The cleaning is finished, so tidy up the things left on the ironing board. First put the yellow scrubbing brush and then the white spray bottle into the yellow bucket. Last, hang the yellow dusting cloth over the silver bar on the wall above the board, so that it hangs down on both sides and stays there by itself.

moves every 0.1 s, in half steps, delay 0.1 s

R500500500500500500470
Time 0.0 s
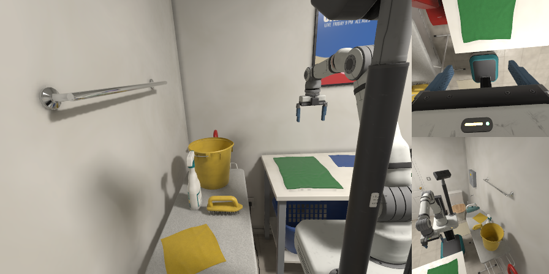C517 R631570503500600500599500487110e623503411

R487502493500496500500
R470508486500488500500
R446514472500480500500
R426518462500472500500
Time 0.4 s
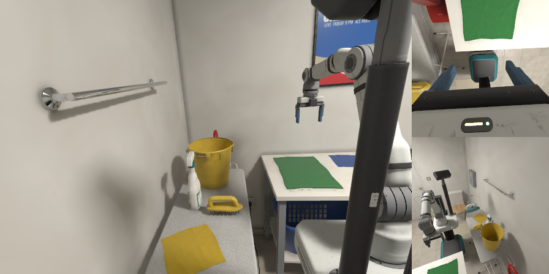C517 R627572501500600499600500493095e622502409

R409522454500466500500
R400524449500464500500
R397526449500462500500
R396528448500460503500
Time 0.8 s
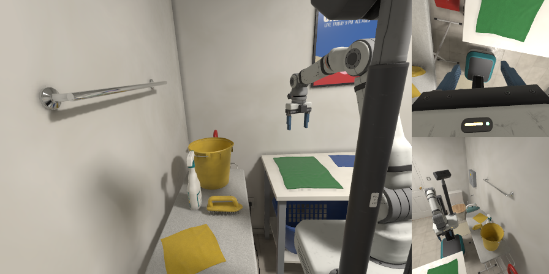C517 R607577491501600500598499518080e616499401

R396528448500460503500
R396528448499462501500
R396526448500462500500
R396526448500460500500
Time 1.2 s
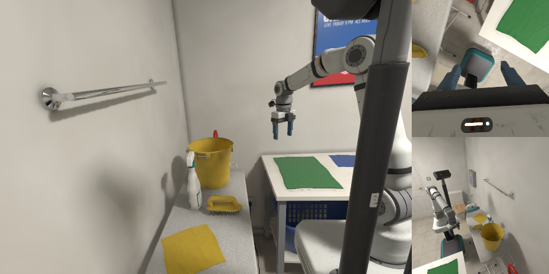C517 R585583480501600500589499546080e612497395

R396528448499460501500
R397532449499462501500
R399538450499462501500
R399540450499462501500
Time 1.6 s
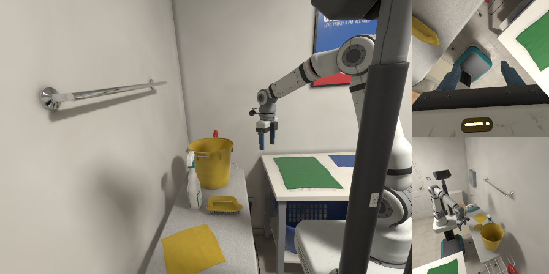C517 R563589469501600500572499570080e606497393

R402546450500462503500
R403554452500464503500
R406560454499466501500
R409564457499466501500
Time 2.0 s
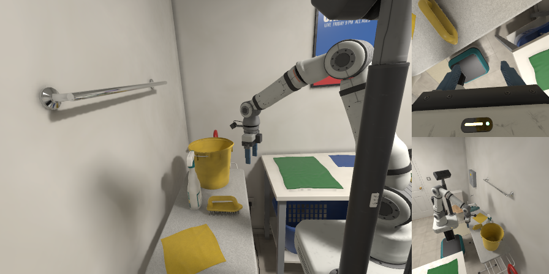C517 R542600458500600500550500587080e598499395

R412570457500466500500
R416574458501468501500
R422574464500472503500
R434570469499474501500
